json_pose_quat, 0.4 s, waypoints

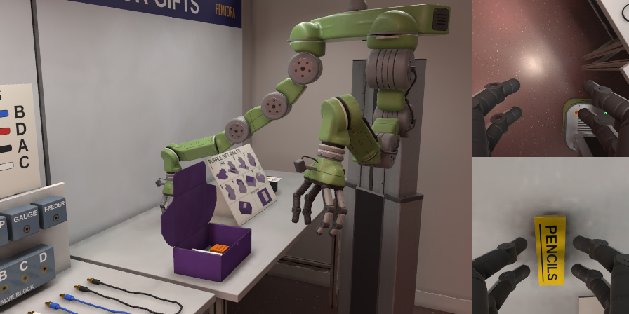R 449 -580 28, 0 0 -100, -85 -53 0, 51, tips 18 -33 147, 18 33 147, -18 33 147, -18 -33 147. L 475 369 285, 26 1 -97, 0 -100 -1, 70, tips 19 43 147, 18 -42 147, -18 -43 147, -18 43 147. Base. Camera 1100 1151 635, -47 -86 -20, -88 48 0
{"right": {"position": [0.449, -0.580, 0.028], "rotation": [0.000, 0.875, -0.483, -0.002], "gripper": 0.051, "thumb": [0.018, -0.033, 0.147], "index": [0.018, 0.033, 0.147], "middle": [-0.018, 0.033, 0.147], "ring": [-0.018, -0.033, 0.147]}, "left": {"position": [0.475, 0.369, 0.285], "rotation": [0.003, -0.991, 0.001, -0.131], "gripper": 0.070, "thumb": [0.019, 0.043, 0.147], "index": [0.018, -0.042, 0.147], "middle": [-0.018, -0.043, 0.147], "ring": [-0.018, 0.043, 0.147]}, "base": [0.000, 0.000, 0.000]}

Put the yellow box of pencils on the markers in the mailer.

{"right": {"position": [0.450, -0.580, 0.015], "rotation": [0.001, 0.875, -0.483, 0.002]}, "left": {"position": [0.475, 0.369, 0.286], "thumb": [0.019, 0.044, 0.146], "index": [0.018, -0.043, 0.147], "middle": [-0.018, -0.042, 0.147], "ring": [-0.018, 0.042, 0.147]}}
